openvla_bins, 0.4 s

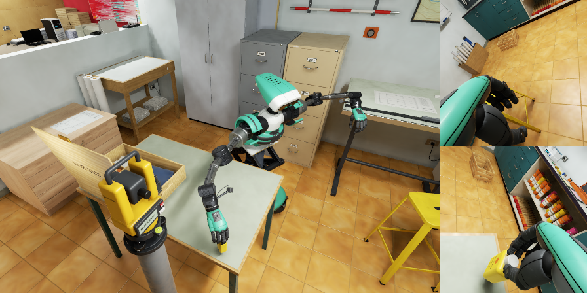R 8 397 1059, 4 85 53, 41 47 -78, 16, tips 16 33 123, 21 63 125, 4 66 125, -13 60 122, -27 62 109. L 891 -118 1601, 2 83 56, -14 -55 82, 41, tips 15 -19 124, 21 -74 125, 4 -75 125, -12 -75 122, -28 -78 109. Base. Camera 1862, -1 -81 -59

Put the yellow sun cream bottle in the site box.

116 86 131 129 159 151 2 129 132 126 127 126 128 128 126 128 128 128 128 128 128 128 128 128 128 128 128 128 108 128 128 128 128 128 128 128 128 128 128 128 128 128 128 128 128 128 128
